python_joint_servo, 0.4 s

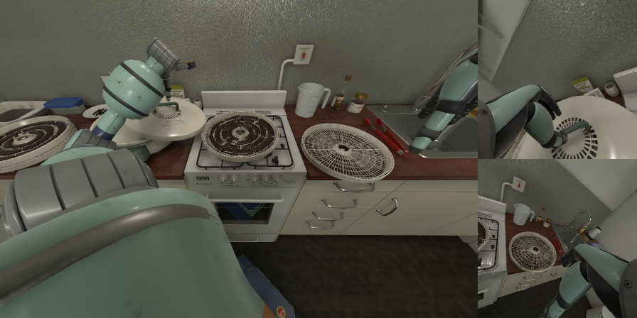R joints 117 21 -81 112 -97 99 -90, 454 4 1231, 0 0 -100, 100 0 0, 96, tips 15 -12 123, 21 106 124, 4 106 125, -13 107 122. L joints -16 65 47 113 17 -110 58, 333 709 1106, -2 29 -96, -13 -95 -29, 33, tips 15 -23 124, 21 -71 125, 4 -71 125, -12 -72 122. Torso joints 430. Camera 105 58 1377, 48 50 -72, 71 -70 -1
right.servo_j([2.045, 0.363, -1.407, 1.959, -1.697, 1.728, -1.571])
right.gripper.move(0.096)
right.move_thumb(0.015, -0.012, 0.123)
right.move_index(0.021, 0.106, 0.124)
right.move_middle(0.004, 0.106, 0.125)
right.move_ring(-0.013, 0.107, 0.122)
left.servo_j([-0.282, 1.135, 0.813, 1.980, 0.296, -1.917, 1.019])
left.gripper.move(0.033)
left.move_thumb(0.015, -0.023, 0.124)
left.move_index(0.021, -0.071, 0.125)
left.move_middle(0.004, -0.071, 0.125)
left.move_ring(-0.012, -0.072, 0.122)
torso.move(0.430)

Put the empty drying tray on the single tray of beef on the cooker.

right.servo_j([2.045, 0.362, -1.407, 1.958, -1.696, 1.728, -1.571])
left.servo_j([-0.304, 1.115, 0.812, 1.975, 0.283, -1.888, 1.026])
left.move_index(0.021, -0.070, 0.125)
left.move_middle(0.004, -0.070, 0.125)
